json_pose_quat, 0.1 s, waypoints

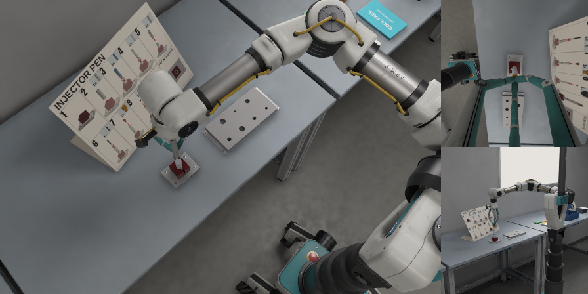R 578 130 174, 0 0 -100, 84 -55 1, 0, tips 0 -4 200, 6 4 200, -6 4 200. Base. Camera 189 381 1208, 27 -30 -92, -75 -67 0
{"arm": {"position": [0.578, 0.130, 0.174], "rotation": [0.002, 0.880, 0.475, 0.001], "gripper": 0.000, "thumb": [0.000, -0.004, 0.200], "index": [0.006, 0.004, 0.200], "middle": [-0.006, 0.004, 0.200]}, "base": [0.000, 0.000, 0.000]}

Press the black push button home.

{"arm": {"position": [0.577, 0.127, 0.164], "rotation": [0.001, 0.882, 0.470, 0.000], "thumb": [0.000, 0.006, 0.197], "index": [-0.004, -0.002, 0.195], "middle": [0.004, -0.002, 0.195]}}
